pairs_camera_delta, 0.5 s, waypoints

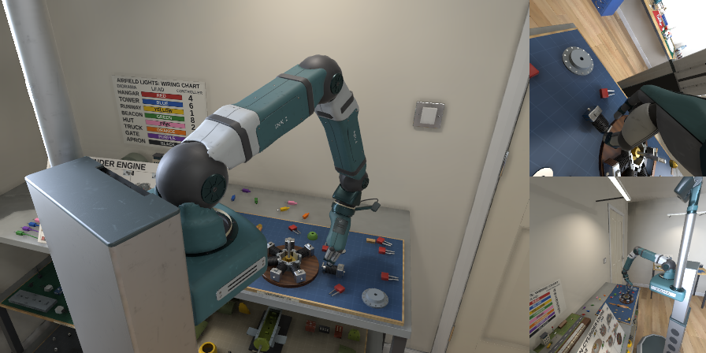R 188 229 1112, -15 71 69, -32 62 -71, 19, tips 15 23 125, 15 70 126, 6 43 74. Base. Camera 794, -1 -89 -47

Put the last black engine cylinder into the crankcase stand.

position x=+15 y=+33 z=+11 rotation rx=+0.1 ry=+0.5 rz=+0.6 grip=+1 thumb thumb_x=+0 thumb_y=+0 thumb_z=+0 index index_x=+0 index_y=+0 index_z=+0 middle middle_x=+0 middle_y=+0 middle_z=+0 | base forward=+0 left=+0 turn_left=+0.0
